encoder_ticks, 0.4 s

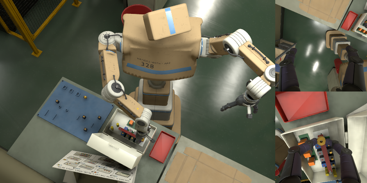R joints 93 -7 -120 65 -63 13 -155, 431 -67 111, 3 0 -100, 76 -65 2, 17, tips 0 -17 145, 0 17 146. L joints 155 2 141 70 85 76 -42, 378 375 517, 0 0 -100, 0 -100 0, 126, tips 0 75 146, 0 -74 147. Torso joints 651. Base. Camera 882 -37 1718, -43 -5 -90, -8 100 -1
3107,1973,685,2791,1334,2197,287,17,0,-17,145,0,17,146,3811,2076,3654,2841,3014,2915,1570,126,0,75,146,0,-74,147,651,0,0,2048

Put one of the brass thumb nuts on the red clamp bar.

3100,1974,699,2784,1319,2188,342,2,0,1,138,0,-9,135,3811,2076,3655,2841,3014,2915,1570,126,0,75,146,0,-74,147,650,0,0,2048
